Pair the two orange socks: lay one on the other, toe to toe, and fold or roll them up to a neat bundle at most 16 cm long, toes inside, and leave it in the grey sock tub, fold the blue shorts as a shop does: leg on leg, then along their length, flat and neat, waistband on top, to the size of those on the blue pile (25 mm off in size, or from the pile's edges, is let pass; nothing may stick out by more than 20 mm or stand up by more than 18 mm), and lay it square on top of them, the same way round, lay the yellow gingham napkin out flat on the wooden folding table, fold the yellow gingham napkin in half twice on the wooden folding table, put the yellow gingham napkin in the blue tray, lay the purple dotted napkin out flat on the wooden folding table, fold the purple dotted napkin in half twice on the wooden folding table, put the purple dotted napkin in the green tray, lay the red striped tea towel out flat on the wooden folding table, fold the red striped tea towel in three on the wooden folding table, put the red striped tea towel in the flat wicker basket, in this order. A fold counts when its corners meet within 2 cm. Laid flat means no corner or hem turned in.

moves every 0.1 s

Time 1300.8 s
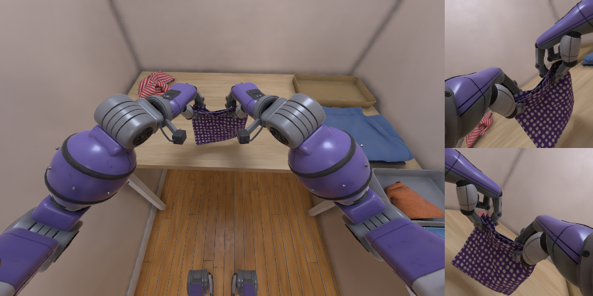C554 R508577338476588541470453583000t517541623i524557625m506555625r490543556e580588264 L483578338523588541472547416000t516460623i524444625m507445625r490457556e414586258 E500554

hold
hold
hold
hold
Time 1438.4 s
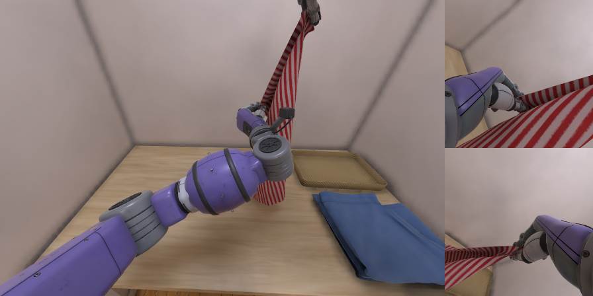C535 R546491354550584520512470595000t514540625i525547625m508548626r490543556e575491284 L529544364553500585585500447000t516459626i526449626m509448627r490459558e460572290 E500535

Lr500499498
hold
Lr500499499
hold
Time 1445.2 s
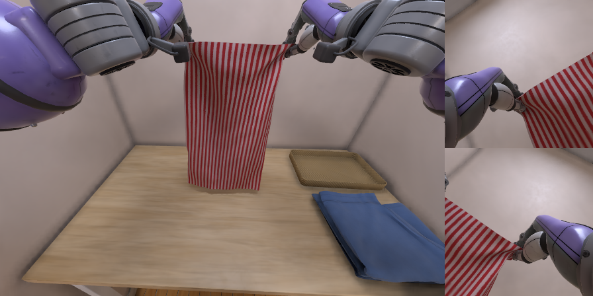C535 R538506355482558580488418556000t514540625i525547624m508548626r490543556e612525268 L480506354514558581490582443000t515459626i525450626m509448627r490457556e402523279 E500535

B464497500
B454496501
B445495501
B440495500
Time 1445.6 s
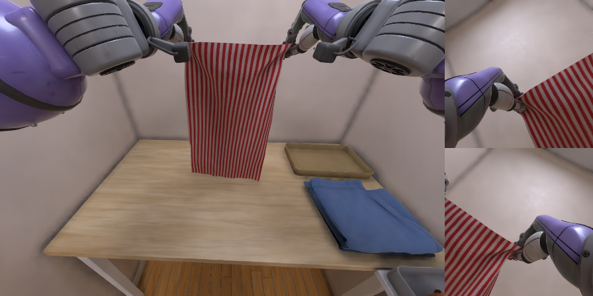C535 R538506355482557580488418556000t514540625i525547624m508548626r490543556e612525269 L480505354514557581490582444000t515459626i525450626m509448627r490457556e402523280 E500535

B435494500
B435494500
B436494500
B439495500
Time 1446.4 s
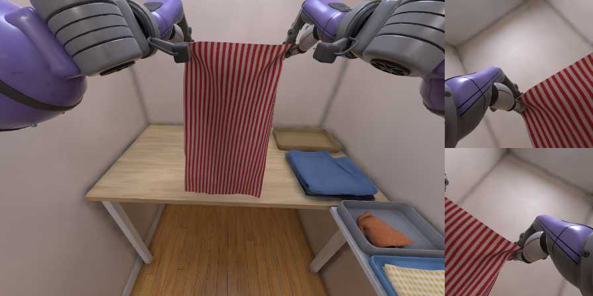C535 R538505355482557580488418556000t514540625i525547624m508548626r490543556e612525270 L480505354514557581490582444000t515459626i525450625m509448627r490457556e402523281 E500535

B481498500
hold
hold
hold
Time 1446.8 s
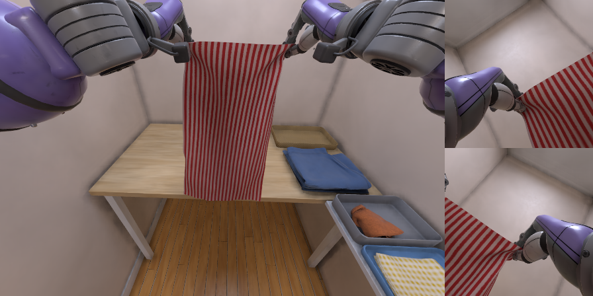C535 R538505355482557580488418556000t514540625i525547624m508548626r490543556e612525269 L480505354514557581490582444000t515459626i525450625m509448627r490457556e402523281 E500535

hold
hold
hold
hold
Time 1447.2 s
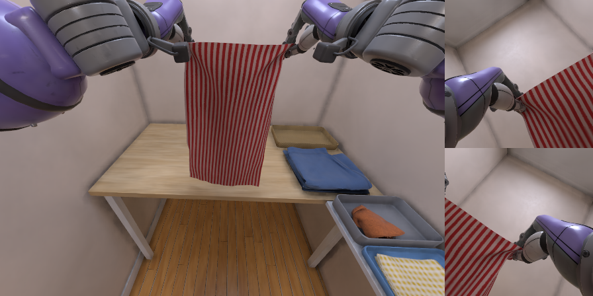C535 R538505355482557580488418556000t514540625i525547624m508548626r490543556e612525269 L480505354514557581490582444000t515459626i525450626m509448627r490457556e402523281 E500535

hold
hold
hold
hold
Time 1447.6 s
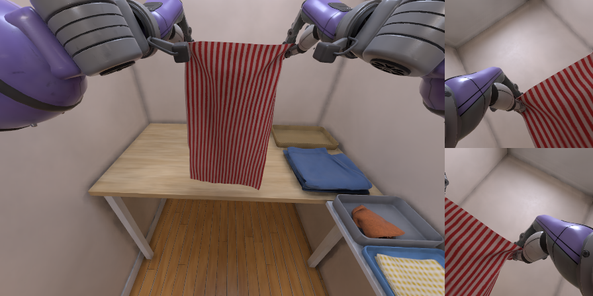C535 R538506355482557580488418556000t514540625i525547624m508548626r490543556e612525269 L480505354514557581490582443000t515459626i525450626m509448627r490457556e402523281 E500535

hold
hold
R498507497 L498507498
R496515494499500500500 L496515495499500500500
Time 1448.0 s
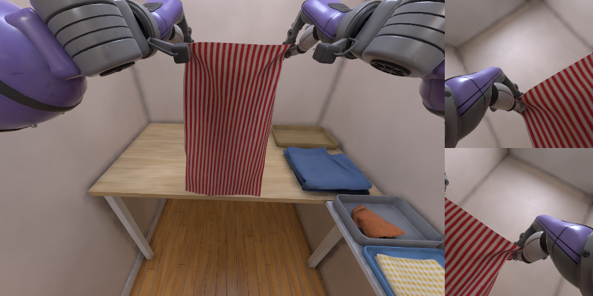C535 R537507354482557580488418556000t514540625i525547624m508548626r490543556e612526269 L480506354514557581490582444000t515459626i525450626m509448627r490457556e402524280 E500535

R494524491 L494524491
R493529489498500499500 L493530489498500501500
R492533488 L493534488
R491533487498500500500 L492534488498500500500e488513488
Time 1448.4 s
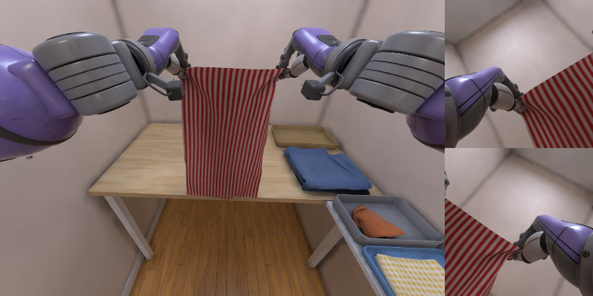C535 R535518350483559579487419558000t514540625i525547624m508548626r490543556e613531268 L477518349513559580490581442000t515459626i525450626m509448627r490457556e397530277 E500535

R491533487497500500500 L492534489497500500500e488512488
R492533487e501510499 L492533488e489513488
R492534488498500499500e500511499 L492534488498500501500e489515488
R492533488498500499500e499512500 L491533488498500501500e490513486
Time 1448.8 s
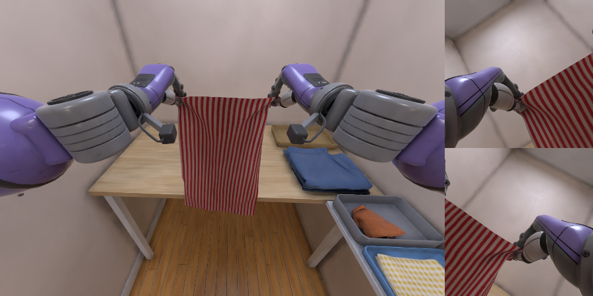C535 R531532344483562577487421560000t514540625i525547624m508548626r490543556e613535267 L474533344513561578490579439000t515459626i525450626m509448627r490457556e392536271 E500535

R492534488497500499500e498514501 L492534489497500501500
R492534488e498515501 L493534490
R494534490498499500500e499515500 L494534491498500500500
R496534492497500500500e499515499 L496534493497500500500
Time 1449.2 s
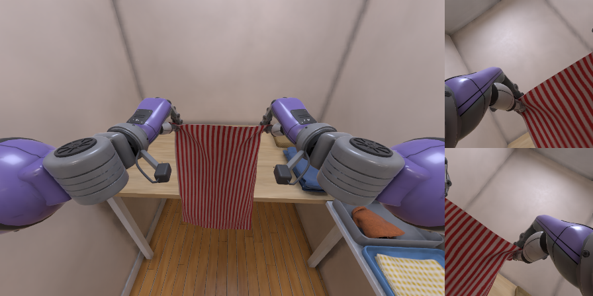C535 R528547339483564575486423562000t514540625i525547625m508548626r490543556e613542268 L470548339513564576489577437000t515459626i525450626m509448627r490457556e389542266 E500535

R498534494496500499500e499515498 L498535495497500501500
R499535496497500499500e499514497 L499535497497500501500
R500538498497500499500e499515496 L500538498496500501500
R500537498497500499500e499514496 L501536498497500500500
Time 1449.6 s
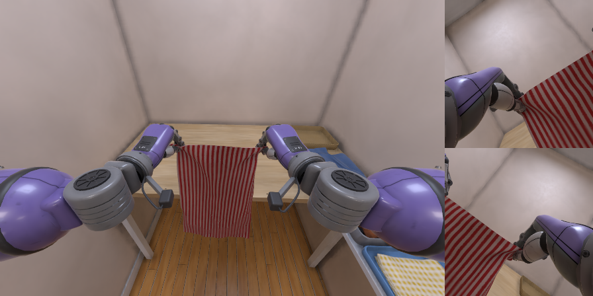C535 R527563337484568572486426566000t514540625i525547625m508548626r490543556e612548267 L470563338512568573488574433000t515459626i525450626m509448627r490457556e388548264 E500535

R500537497497500499500e499514496 L501536497497500500500
R500536497497500500500e499515497 L501536497496500501500
R499535497497500500500e498514497 L500535498497500501500
R500536497496500499500e497514497 L500536498497500501500
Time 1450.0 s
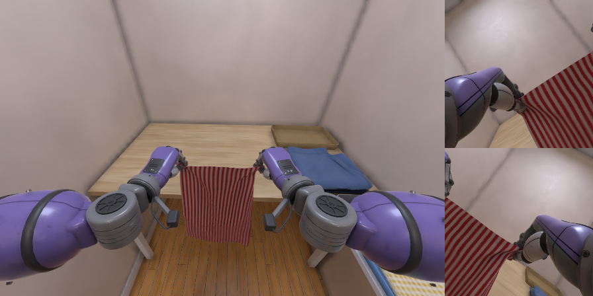C535 R527579336485571569485429569000t514540625i525547625m508548626r490543556e611555265 L470579337512571569488570430000t515459626i525450626m509448627r490457556e389554263 E500535

R500535497496500499500e497513497 L500536498497500500500
R500537497496500499500e497514498 L500537498496500500500
R500535500497500499500e496512499 L500534500496500501500
R500536503495500499500e495511501 L500535503495500501500
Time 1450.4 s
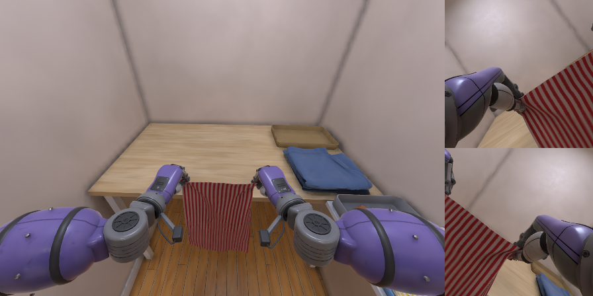C535 R527594335486575565484433573000t514540625i525547625m508549626r490543556e610560264 L470594336511575566488567426000t515459626i525450626m509448627r490457556e391560262 E500535

R500535507494500499500e494510503 L500535508494500501500
R500535508493500499500e493509504 L500536510493500501500
R500533509494499499500e492508505 L500534510494500501500
R500534509494500499500e491508505 L500533509494500501500
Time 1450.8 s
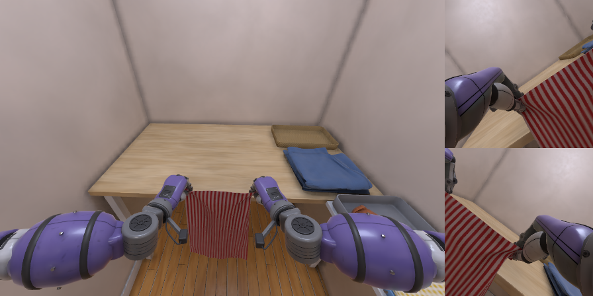C535 R527609338487580558483440578000t514540625i525547625m508549626r490543556e607564266 L470610339510580559487560421000t515459626i525450626m509448627r490457556e394564264 E500535

R500528508494500499500 L500528507495500501500
R500518506496500499500 L501519505496500501500
R500510502 L500511503
R500503500499500500500
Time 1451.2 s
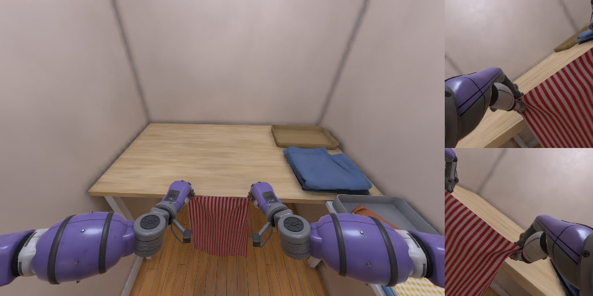C535 R527619340488584553482445582000t514540625i525547625m508549626r490543556e604567267 L470619342509584554486555417000t515459626i525450626m509448627r490457556e397567266 E500535

R500500500
hold
hold
hold
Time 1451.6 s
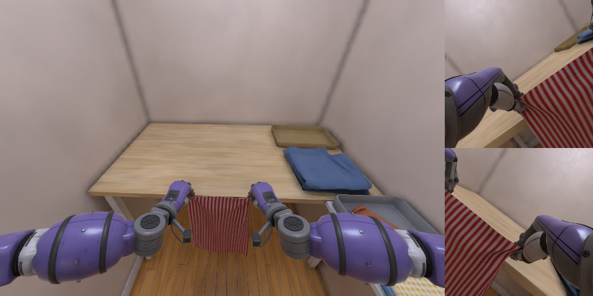C535 R527619340488584553482446582000t514540625i525547625m508549626r490543556e604567267 L470619342509584554486555417000t515459626i525450626m509448627r490457556e397567266 E500535

hold
E500501
E500516
E500541
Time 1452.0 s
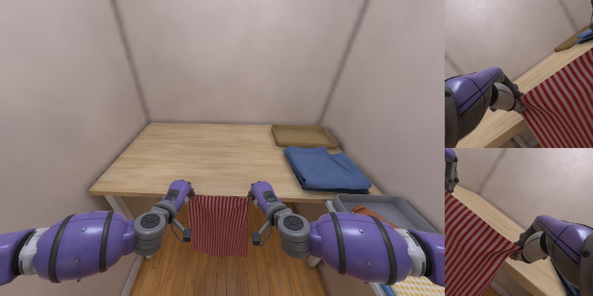C536 R527618340488584553482446582000t514540625i525547625m508549626r490543556e604567268 L470619342509584554486555417000t515459626i525450626m509448627r490457556e397566266 E500536

E500566
E500573
E500556
hold
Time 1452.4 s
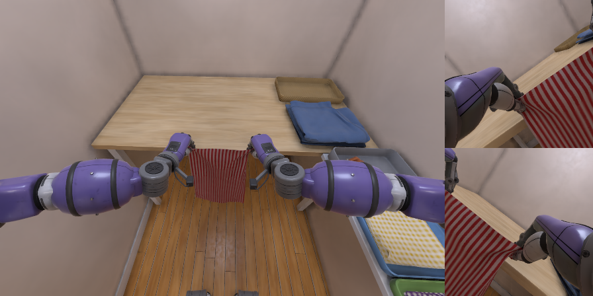C551 R527613343488584553482446582000t514540625i525547625m508549626r490543556e604561271 L470613345509584554486555417000t515459626i525450626m509448627r490457556e397561269 E500552

hold
hold
hold
hold
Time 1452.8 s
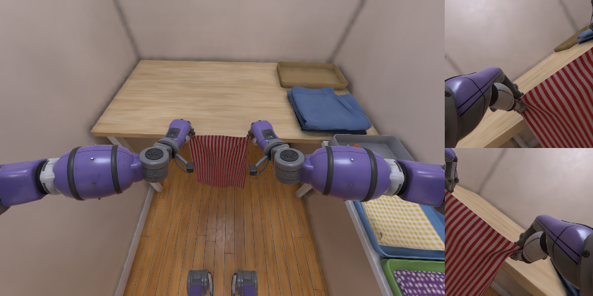C554 R527612344488584553482446582000t514540625i525547625m508549626r490543556e604560271 L470612346509584554486555417000t515459626i525450626m509448627r490457556e397560270 E500554

hold
R500501502 L500501502499500500500
R500503505499500500500 L500503505498500500500
R500506509497500499500 L500505509497500500500
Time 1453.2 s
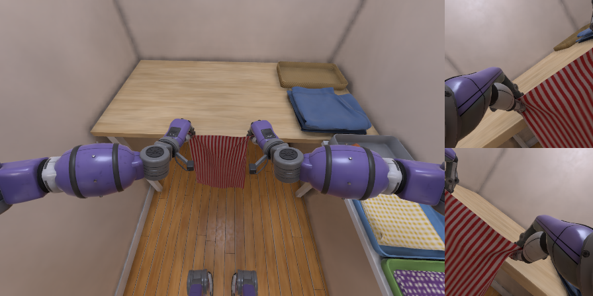C554 R527613345488585552482447583000t514540625i525547625m508549626r490543556e604560272 L470613347509585552486553416000t515459626i525450626m509448627r490457556e398560271 E500554

R500507511496500499500 L500507511497500501500
R500507512496500500500 L500507512497500501500
R500506512496500500500 L500507512496500501500
R500505510497500499500 L500505510
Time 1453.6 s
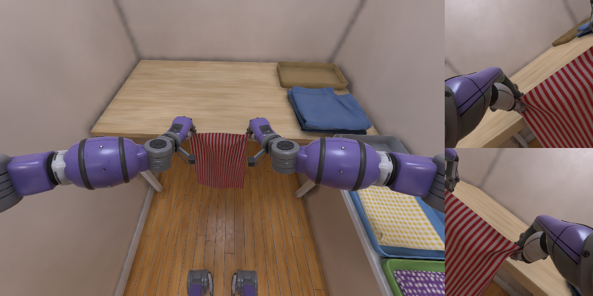C554 R527616350489588547481452586000t514540625i525547625m508549626r490543556e601560275 L470616352508587548485548414000t515459626i525450626m509448627r490457556e400560273 E500554

R500504506498500499500 L500503507498500500500
R500502503
L500500501499500500500
L500500500
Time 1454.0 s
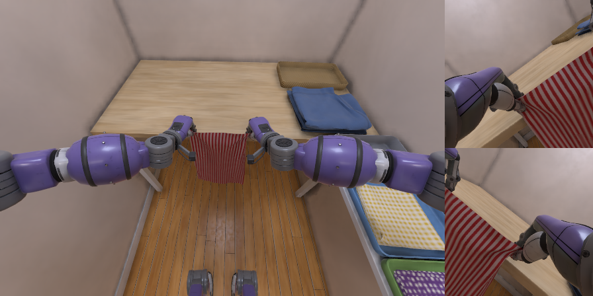C554 R527617351490588546481453586000t514540625i525547625m508549626r490543556e600560276 L470617353508588546485547413000t515459626i525450626m509448627r490457556e401559274 E500554

hold
hold
hold
hold
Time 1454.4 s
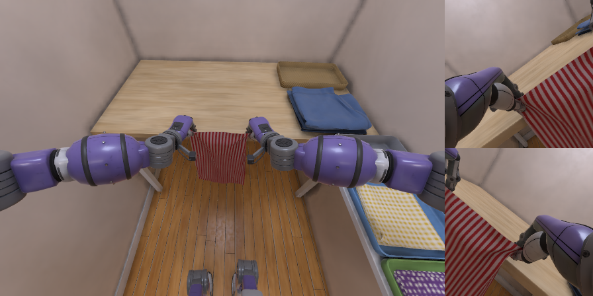C554 R527617351490588546481453586000t514540625i525547625m508549626r490543556e600560276 L470617353508588546485547413000t515459626i525450626m509448627r490457556e401559275 E500554

hold
B505500500
B514500500
B525500500
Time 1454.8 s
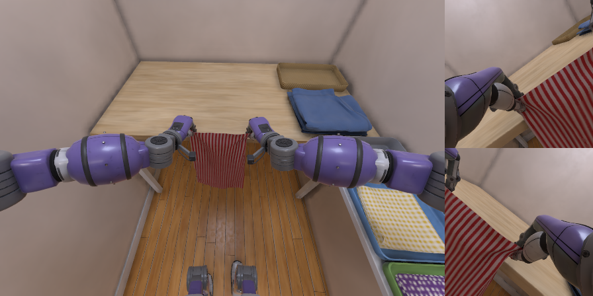C554 R527617352490588546481453586000t514540625i525547625m508549626r490543556e600560275 L470617353508588547485547413000t515459626i525450626m509448627r490457556e401560274 E500554

B535501500
B545501499
B551501499
B558500500
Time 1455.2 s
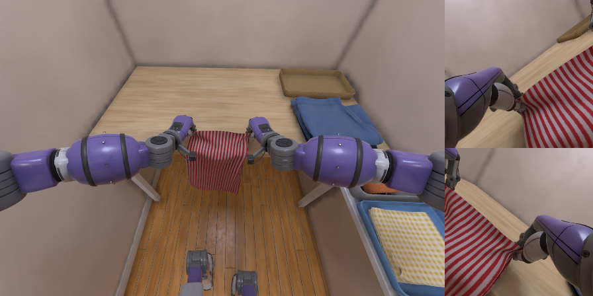C554 R527617352490588546481453586000t514540625i525547625m508549626r490543556e601560273 L470617353508588546485547413000t515459626i525450626m509448627r490457556e401559272 E500554

B563500500
B566501499
B567501499
B569501500
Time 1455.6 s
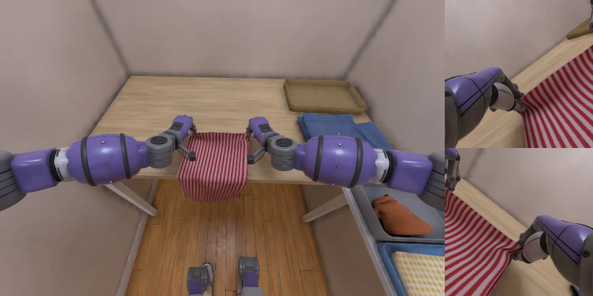C554 R527617351490588546481453586000t514540625i525547625m508549626r490543556e601560272 L470617353508588546485547413000t515459626i525450626m509448627r490457556e401559271 E500554

B567501500
B564501499
B560501499
B555500500
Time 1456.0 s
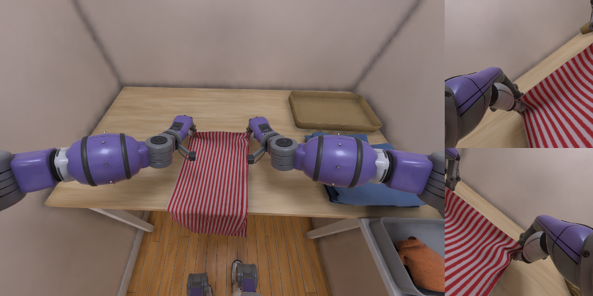C554 R527617351490588546481453586000t514540625i525547625m508549626r490543556e601560273 L470617353508588546485547413000t515459626i525450626m509448627r490457556e401559271 E500554

B548500500
B540500500
B530501499
B521501500
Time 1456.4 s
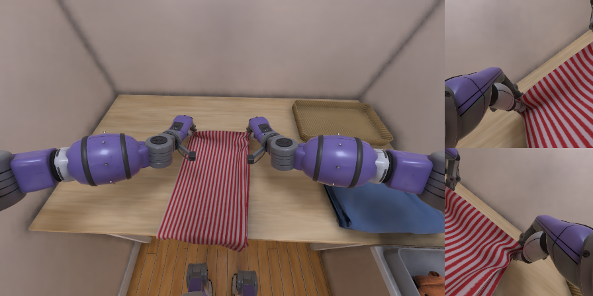C554 R527617351490588546481453586000t514540625i525547625m508549626r490543556e600560274 L470617353508588546485547413000t515459626i525450626m509448627r490457556e401559273 E500554

R500499499 B510500500
hold
hold
hold
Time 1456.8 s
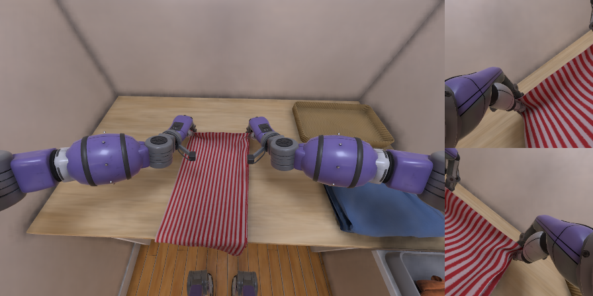C554 R527617352490588546481453586000t514540625i525547625m508549626r490543556e600560276 L470617353508588546485547413000t515459626i525450626m509448627r490457556e401559275 E500554

hold
hold
hold
hold
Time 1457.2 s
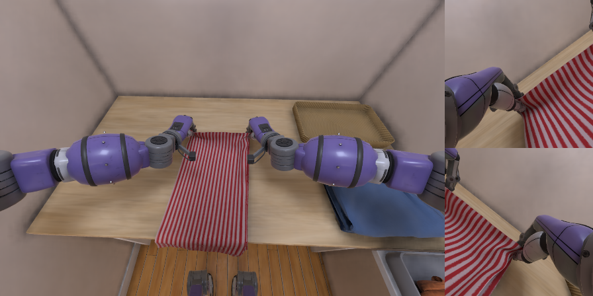C554 R527617351490588546481453586000t514540625i525547625m508549626r490543556e600560276 L470617353508588546485547413000t515459626i525450626m509448627r490457556e401559274 E500554

hold
hold
hold
hold
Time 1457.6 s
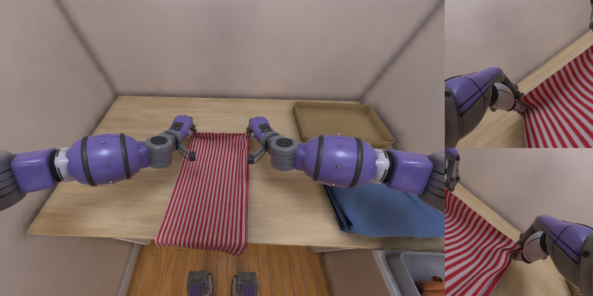C554 R527617351490588546481453586000t514540625i525547625m508549626r490543556e600560276 L470617353508588546485547413000t515459626i525450626m509448627r490457556e401559274 E500554

hold
hold
hold
hold
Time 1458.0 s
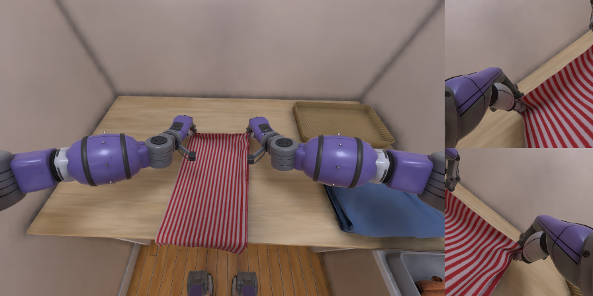C554 R527617351490588546481453586000t514540625i525547625m508549626r490543556e600560276 L470617353508588546485547413000t515459626i525450626m509448627r490457556e401559274 E500554

hold
hold
hold
hold
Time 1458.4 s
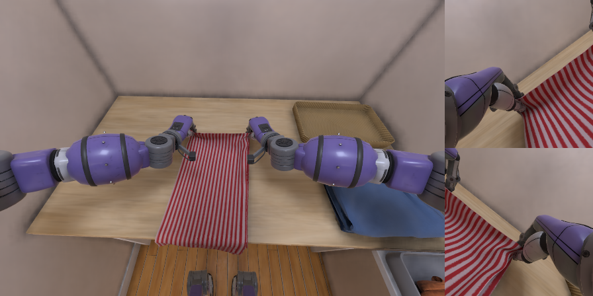C554 R527617351490588546481453586000t514540625i525547625m508549626r490543556e600560276 L470617353508588546485547413000t515459626i525450626m509448627r490457556e401559274 E500554

hold
hold
R500494501501501498500 L500494501501500500500
R499486502503502496500 L500486501502500500500
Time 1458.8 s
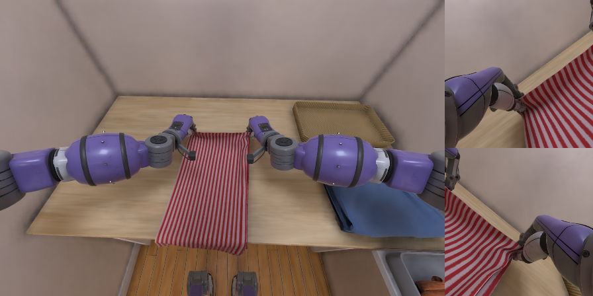C554 R528615352492588547481452586000t514540625i525547625m508549626r490543556e600560276 L470615353508588547486548413000t515459626i525450626m509448627r490457556e401559274 E500554

R498478503504503495500 L499478502503500499500
R499474503505503493500 L499473503503501499500
R499471504506503492500e496491509 L500469503504501499500
R499470505506504492500e495490511 L501469503504501500500
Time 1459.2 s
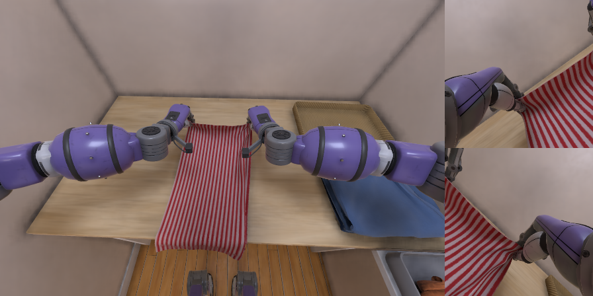C554 R527603354503584554480447583000t514540625i525547625m508548626r490543556e599557279 L470603355510585552485553416000t515459626i525450626m509448627r490457556e398556274 E500554

R499470505506504492500e494492511 L500469504504501500500e495486502
R498470504506504491500e493493510 L499469504504500499500e495486501
R498470504506504491500e492492510 L500470503504500499500e495488500
R498470505507504492500e492491511 L499470503504501499500e495489500
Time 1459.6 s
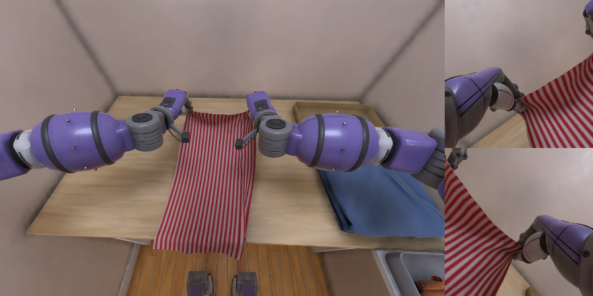C554 R527590356517577561478442579000t514540625i525547625m508548626r490543556e597554283 L470590356511582557485558420000t515459626i525450626m509448627r490457556e396550274 E500554

R499471504506504492500 L499471503504501499500e495489500
R499471504506504493500 L500470504504501499500
R499469506505503494500 L500469505503500500500
R500471507504503495500 L500470505503500500500
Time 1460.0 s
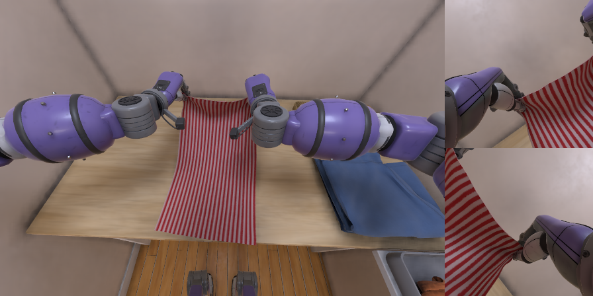C554 R527577358527570566476438575000t514540625i525547625m508548626r490543556e594549287 L470576358511579561485562423000t515459626i525450625m509448627r490457556e394545274 E500554

R500470508504503497500 L500470507503500499500
R499470508504502499500e496486507 L499470508503500499500
R499470508503501499500 L499471508503500500500
R500470508503501499500 L500470508503500500500e500485504
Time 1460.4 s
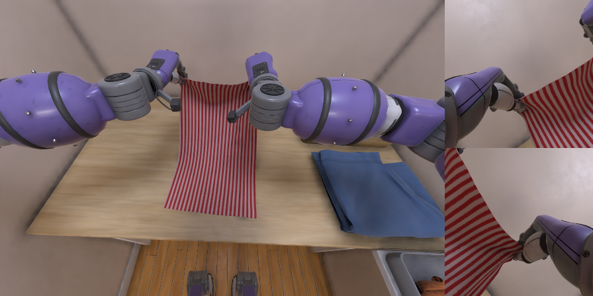C554 R527564362531566569476435573000t514540625i525547625m508548626r490543556e592544290 L470564362512576564485565426000t515459626i525450625m509448627r490457556e394541275 E500554

R500471508503502499500 L500471508502500499500
R500470508504502499500 L500470508503500499500
R500470508503501499500 L500471508
R500471508503501499500e496485505 L500471508503500500500
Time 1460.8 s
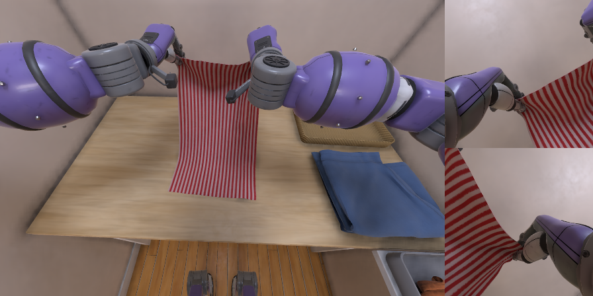C554 R527551365533562571477432570000t514540625i525547625m508548626r490543556e591540292 L470551365513573567486568428000t515459626i525450625m509448627r490457556e394535277 E500554

R500470508503502499500e495484505 L500470508503500499500
R500471508504502499500e495486505 L500471508503500499500
R500471508e496487504 L500471508
R499471508503501500500e496487504 L501470508502500500500
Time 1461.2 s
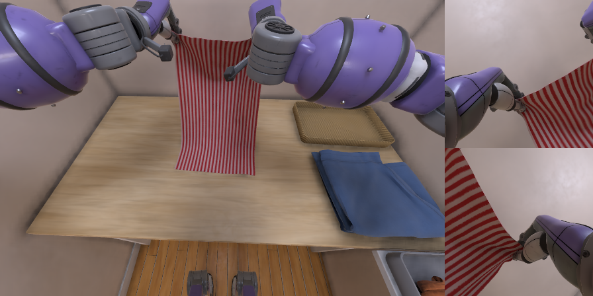C554 R527538369535559573478429567000t514540625i525547625m508548626r490543556e589533294 L470538369513571569487571430000t515459626i525450625m509448627r490457556e395530279 E500554

R499468508503501500500 L500468508503500500500
R500471508502501499500 L500471508
R500470508 L500471509501500499500e504484504
R500470509501500500500 L500469509
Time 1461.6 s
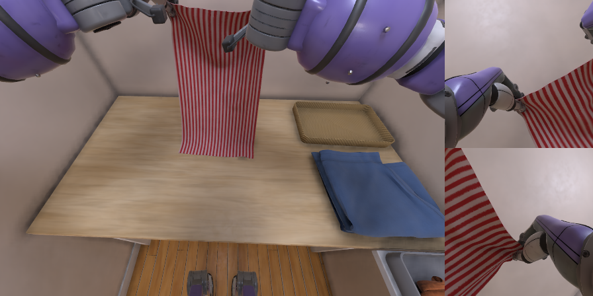C554 R527525372537557574479428566000t514540625i525547625m508548626r490543556e586527296 L470525373514569571487572432000t515459626i525450625m509448627r490457556e397524281 E500554

R500470509 L500470509501500500500
R500471509501500501500e495484502 L500471509
R500471509e495483501 L500470509501500500500
R500470509501500500500e495484501 L500469508
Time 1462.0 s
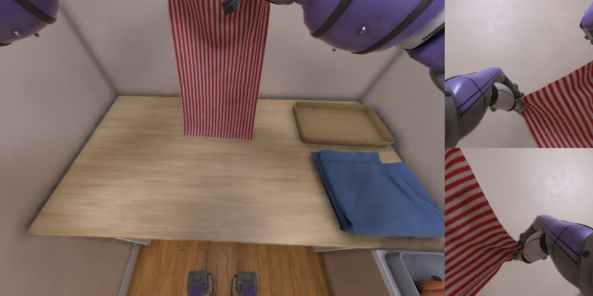C554 R527513377536556574479427565000t514540625i525547625m508548625r490543556e584522297 L470513377514568572487573433000t515459626i525450625m509448627r490457556e400518283 E500554

R500471509e494486502 L500471508501500500500
R500471509501500500500e493487502 L500472509501500500500
R499468509e492485501 L499469509
R499470508e492485501 L499470509502500499500
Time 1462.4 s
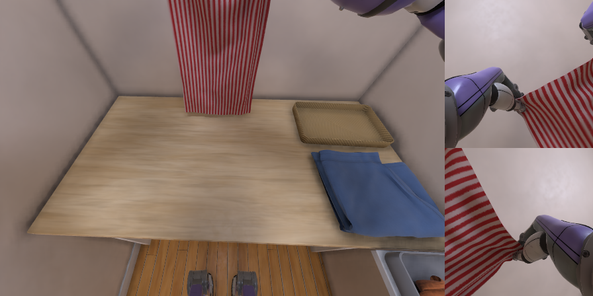C554 R527500381536555575479426564000t514540625i525547625m508548625r490543556e581515298 L470500381514567572487574434000t515459626i525450625m509448627r490457556e403512285 E500554

R500478507501499500500e494489501 L499478508
R500484506 L500484506
R501488503 L500487502
hold
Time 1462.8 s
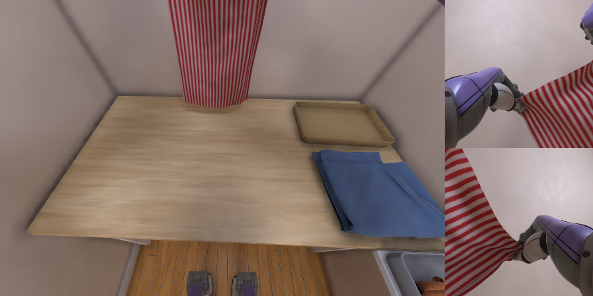C554 R527493382536555576479426564000t514540625i525547625m508548625r490543556e579511297 L469493382515567573487574434000t515459626i525450625m509448627r490457556e406508286 E500554

hold
hold
hold
hold
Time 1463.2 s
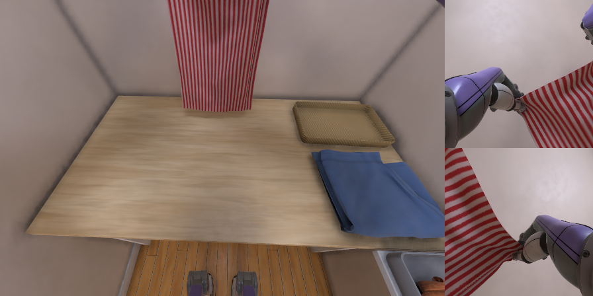C554 R527493382536555576479426564000t514540625i525547625m508548625r490543556e579511297 L469493382514567573487575435000t515459626i525450625m509448627r490457556e406508286 E500554

R501500499 L501500500
hold
hold
hold
